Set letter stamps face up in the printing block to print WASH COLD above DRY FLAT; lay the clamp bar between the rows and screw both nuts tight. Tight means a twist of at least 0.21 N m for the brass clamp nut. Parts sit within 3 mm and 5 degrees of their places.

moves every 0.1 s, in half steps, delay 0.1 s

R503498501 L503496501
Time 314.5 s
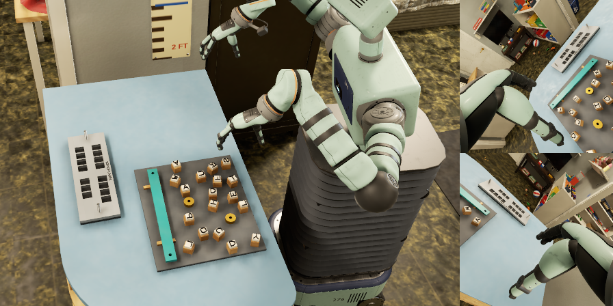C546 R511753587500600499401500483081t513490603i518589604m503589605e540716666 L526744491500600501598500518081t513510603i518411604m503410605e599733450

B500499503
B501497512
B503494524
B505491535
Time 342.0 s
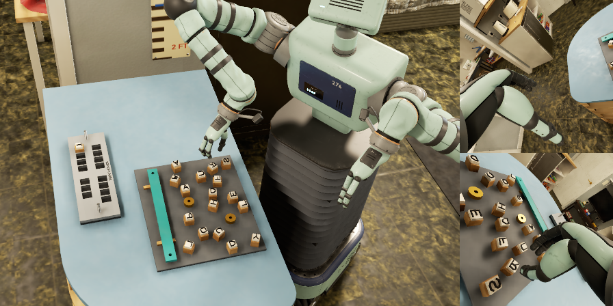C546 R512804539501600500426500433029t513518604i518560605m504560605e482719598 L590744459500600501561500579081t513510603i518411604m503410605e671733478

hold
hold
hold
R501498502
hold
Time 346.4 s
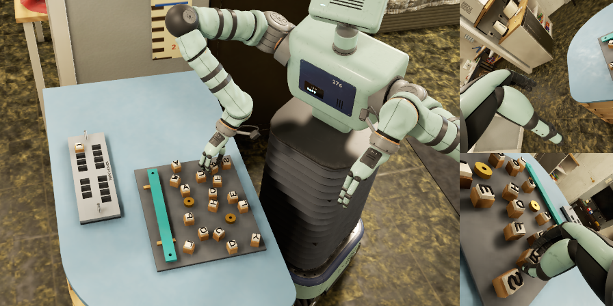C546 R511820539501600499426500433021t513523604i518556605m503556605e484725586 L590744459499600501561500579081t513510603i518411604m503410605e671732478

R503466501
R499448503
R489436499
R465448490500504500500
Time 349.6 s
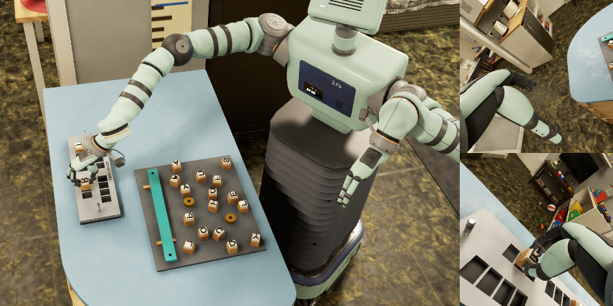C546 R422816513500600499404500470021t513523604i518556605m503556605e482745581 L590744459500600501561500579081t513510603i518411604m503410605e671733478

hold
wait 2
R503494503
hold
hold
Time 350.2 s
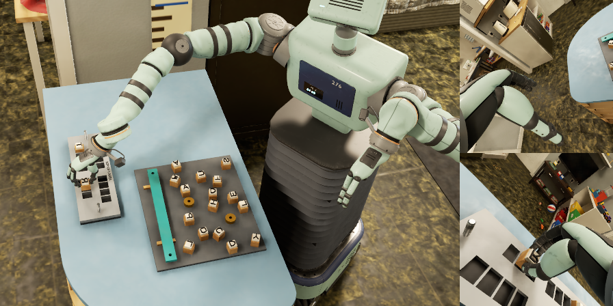C546 R422815513500600499404500470021t513523604i518556605m503556605e482745581 L590744459500600501561500579081t513510603i518411604m503410605e671733478

hold
R502498506
R502500506
R502502506500498500500
R501504504
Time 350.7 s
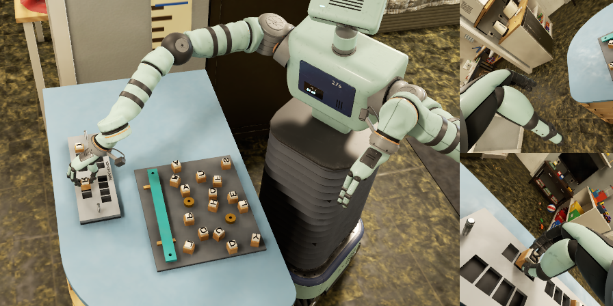C546 R422816514500600499404500470021t513523604i518556605m503556605e481745581 L590744460500600501561500579081t513510603i518411604m503410605e671733478

R501502504500498500500
R501500504
hold
hold
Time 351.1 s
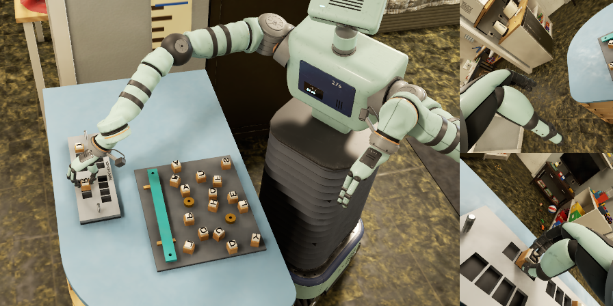C546 R421817514500600499405500469021t513523604i518556605m503556605e481745582 L590744459500600501561500579081t513510603i518411604m503410605e671733478

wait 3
R503498501500498500500
R503500501
R501500504
R501500504
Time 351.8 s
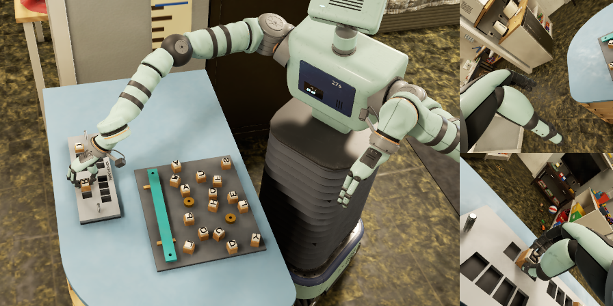C546 R422817514500600499405500468021t513523604i518556605m503556605e481746581 L590744460500600501561500579081t513510603i518411604m503410605e671733478

hold
R503498503
R503500503
hold
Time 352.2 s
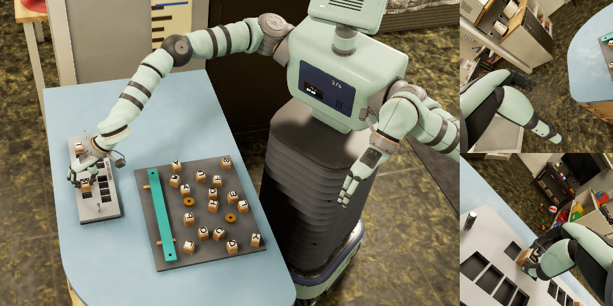C546 R421818514500600499405500468020t513523604i518556605m503556605e481746581 L590744460500600501561500579081t513510603i518411604m503410605e671733478

R501498502
R501498502
R503500503
hold
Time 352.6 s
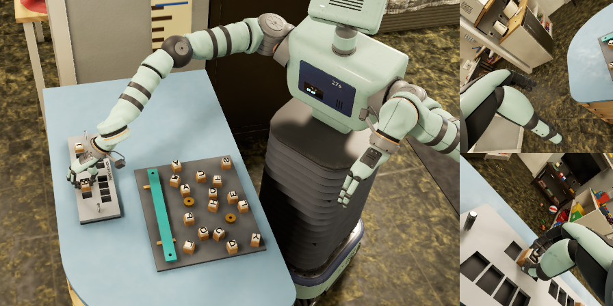C546 R421818514500600499405500468020t513522604i518555605m503556605e481747581 L590744460500600501561500579081t513510603i518411604m503410605e671733478

R501500504
hold
R503498503
R503498503
R503500503
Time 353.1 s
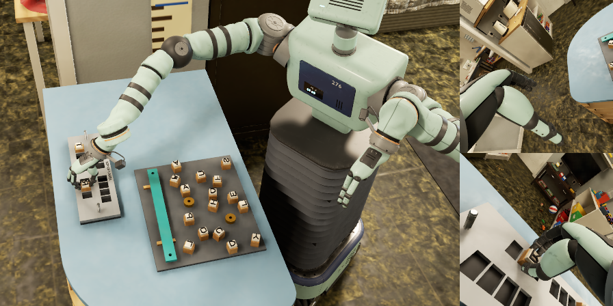C546 R421819514500600499405500468020t513522604i518555605m503556605e481747581 L590744460500600501561500579081t513510603i518411604m503410605e671733478

hold
R501498502
R501500502
hold
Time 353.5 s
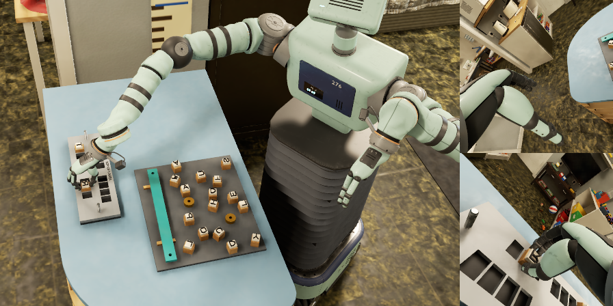C546 R421819514500600499405500468020t513522604i518555605m503556605e481748581 L590744460500600501561500579081t513510603i518411604m503410605e671733478

hold
R501498502t501515496i499491498m500495498
Rt500505499i500497499m500498499
Rt500499500i500501500m500501500
Rt500499500i500502500m500502500
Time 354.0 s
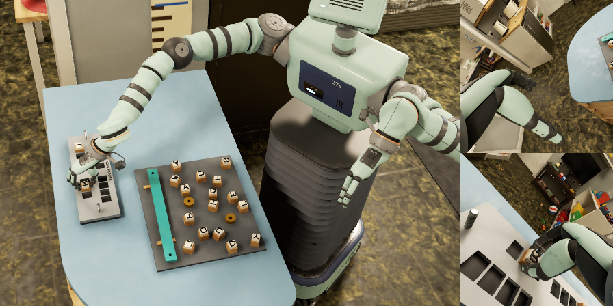C546 R421819514500600499405500468022t513521604i518556605m503556605e482748581 L590744460500600501561500579081t513510603i518411604m503410605e671733478

R503498503t500499500i500502500m500502500
Rt500498500i500503500m500503500
hold
Ri500501500
hold
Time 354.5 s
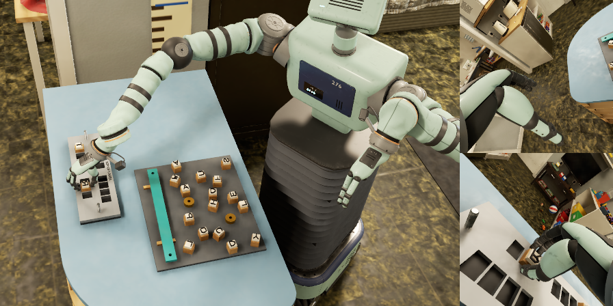C546 R421820514500600499405500468028t513519604i518559605m503559605e482748581 L590744459500600501561500579081t513510603i518411604m503410605e671733478

R503490503
R503486503i500501500
R503480503
R503472503
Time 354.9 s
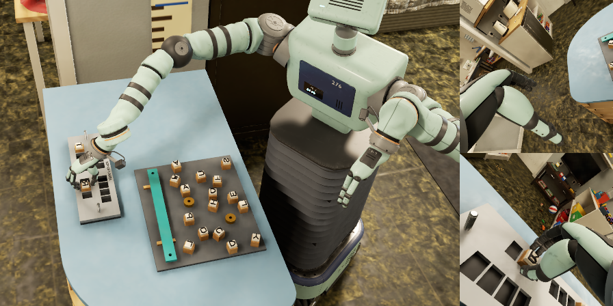C546 R421818514500600499405500468029t513518604i518559605m503560605e481747581 L590744460500600501561500579081t513510603i518411604m503410605e671733478

R501468504
R501468504
R503478503
hold
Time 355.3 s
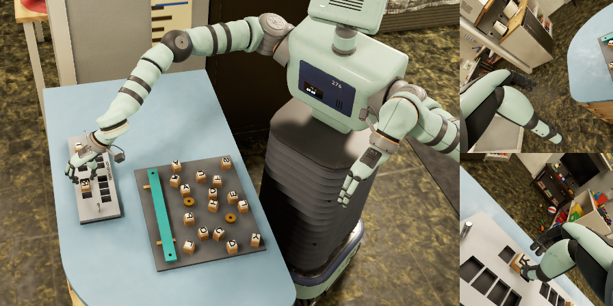C546 R421812514500600499405500468029t513518604i518560605m503560605e481743582 L590744460500600501561500579081t513510603i518411604m503410605e671733478

hold
hold
R508482504m500501500
R514466506
R528456510
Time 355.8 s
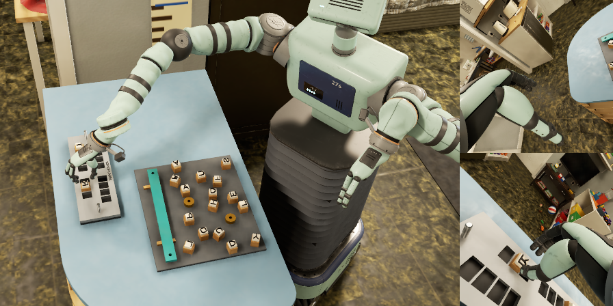C546 R422811514500600499405500468029t513518604i518560605m503560605e481741583 L590744459500600501561500579081t513510603i518411604m503410605e671733478

R543454511500502500500
R564464511499504498500
R580478513501506497500
R586490513502506499500
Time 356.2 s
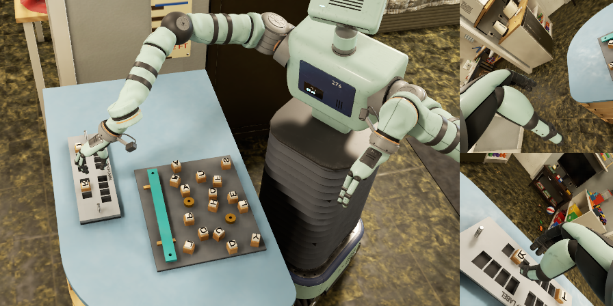C546 R431802516500600499405500469030t513518604i518560605m503561605e481731589 L590744460500600501561500579081t513510603i518411604m503410605e671733478

R587496510502506499500
R586498513501506497500
R586500514501506497500
R586500514500506500500
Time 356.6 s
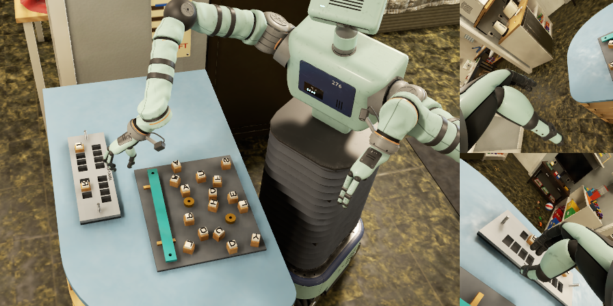C546 R450801518500600499403500474030t513518604i518560605m503561605e483722591 L590744459500600501561500579081t513510603i518411604m503410605e671733478

R586498514500506500500
R588498514501506497500
R588498512501506497500
R590498511502506499500
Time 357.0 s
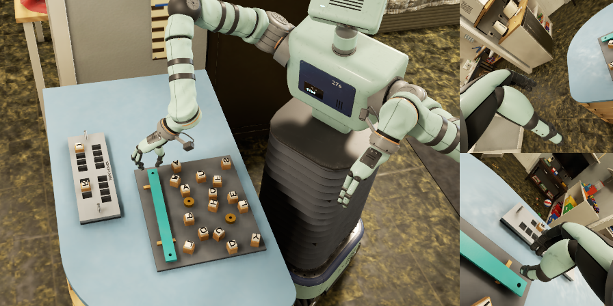C546 R469802521500600499402499478030t513518604i518560605m503561605e486717590 L590744460500600501561500579081t513510603i518411604m503410605e671733478

R590498513502506499500
R590498513501506497500
R588496514501506497500
R588496512502508499500
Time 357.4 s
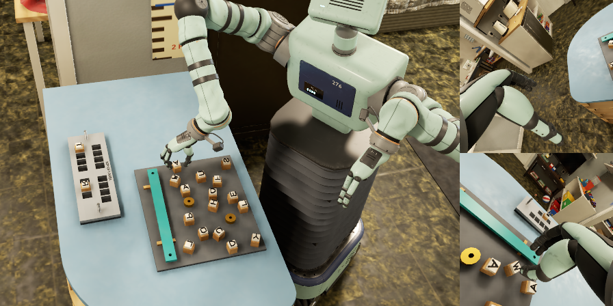C546 R489801523500600499402500483030t513518604i518560605m503561605e491713584 L590744459500600501561500579081t513510603i518411604m503410605e671733478

R586498513502506499500
R579500511499506498500
R568504510
R551512509502502499500
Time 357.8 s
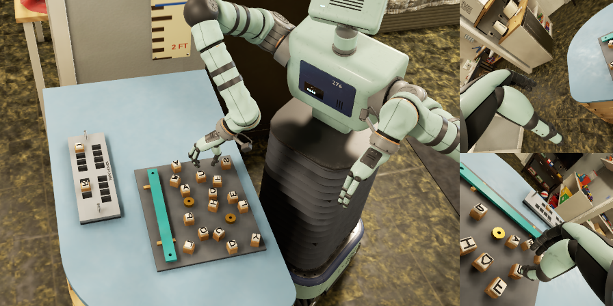C546 R507801525500600499401500488030t513518604i518560605m503561605e498711576 L590744459500600501561500579081t513510603i518411604m503410605e671733478

R533516506
R516510503
R503502503499500498500
hold
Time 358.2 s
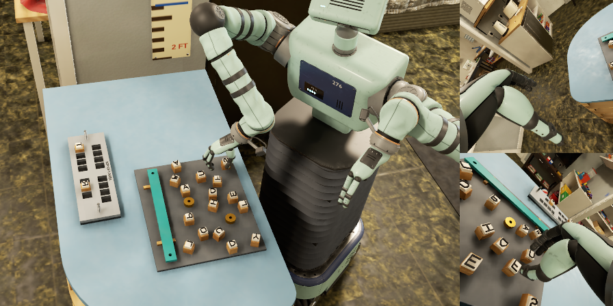C546 R515804526500600500401500489030t513518604i518560605m503561605e501712571 L590744459499600501561500579081t513510603i518411604m503410605e671733478

hold
hold
hold
hold
R499498503
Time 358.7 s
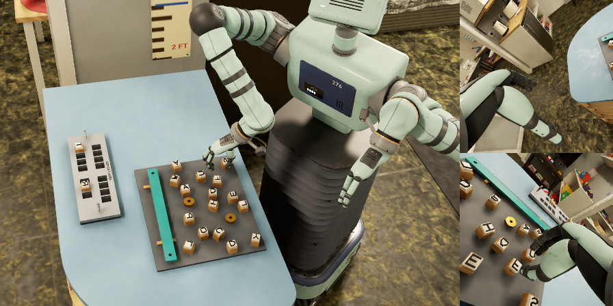C546 R515805526500600500401500489030t513518604i518560605m503561605e501713571 L590744459499600501561500579081t513510603i518411604m503410605e671733478

hold
R499498503
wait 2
R499506503
R499514503
R499524504499502503500
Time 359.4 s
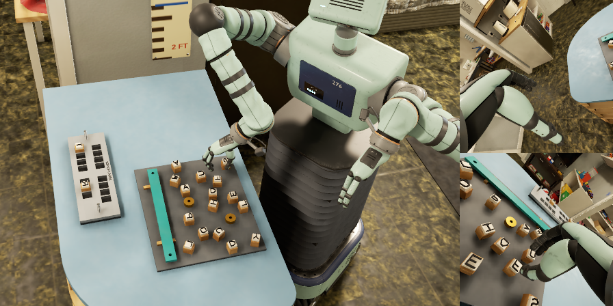C546 R515805526500600500401500489030t513518604i518560605m503561605e501713570 L590744459499600501561500579081t513510603i518411604m503410605e671733478

R499530504
R499532504
R499532504
R499526504
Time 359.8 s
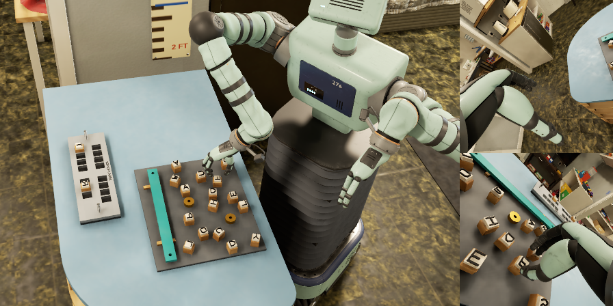C546 R515812526499600499401499489030t513518604i518560605m503561605e501718567 L590744459499600501561500579081t513510603i518411604m503410605e671733478

R499518504
hold
R501500502
hold
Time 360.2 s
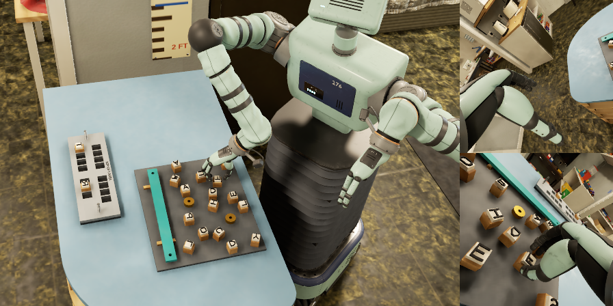C546 R515817527499600499401499490030t513518604i518560605m503561605e501721565 L590744459499600501561500579081t513510603i518411604m503410605e671733478

hold
hold
R499500504
R499504504499500498500
R501506502
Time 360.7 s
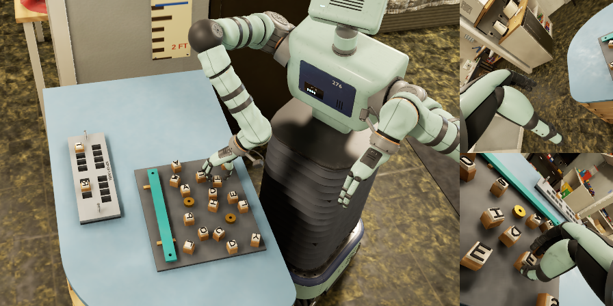C546 R515817527500600499401499489030t513518604i518560605m503561605e501721565 L590744459499600501561500579081t513510603i518411604m503410605e671733478

R501508502
R501508502
R501506502
R499502504
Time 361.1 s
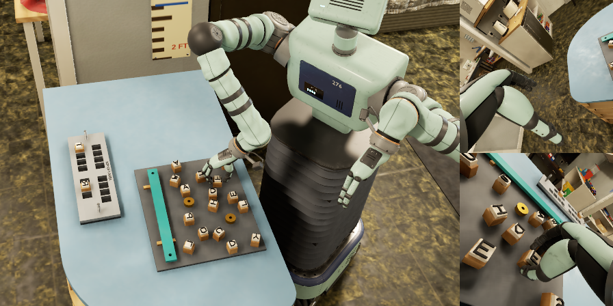C546 R515820526500600499401500489030t513518604i518560605m503561605e501723564 L590744459499600501561500579081t513510603i518411604m503410605e671733478

hold
hold
hold
Rt500501500
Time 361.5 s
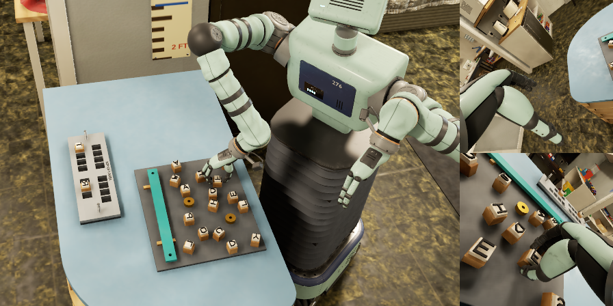C546 R515820527500600499401500489030t513518604i518560605m503561605e501723564 L590744459499600501561500579081t513510603i518411604m503410605e671733478

Rt500505500i500496500m500495500
hold
Rt500505500i500496500m500495500
Rt500499500m500499500
Rt500508498i500496499m500498499
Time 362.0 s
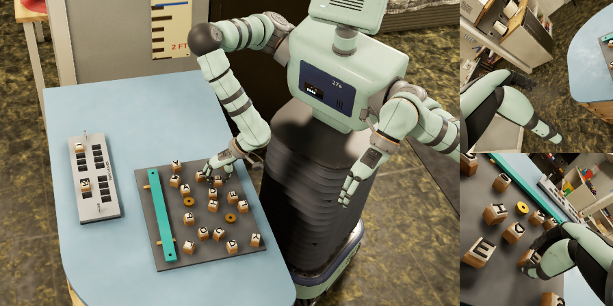C546 R515820527500600499401500489023t513521605i518557605m503557606e501723564 L590744459499600501561500579081t513510603i518411604m503410605e671733478

Rt501516495i499491497m500495498
Rt502522493i499488496m500494497
Rt502520494
Rm501493498
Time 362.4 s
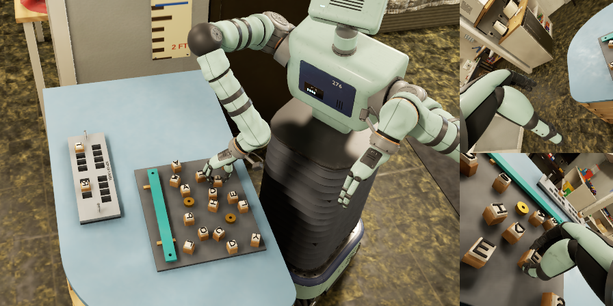C546 R515820527500600499401500489021t513523604i517556605m503556605e501723564 L590744459499600501561500579081t513510603i518411604m503410605e671733478

R501488502
R501474502
R498458501
R498442501
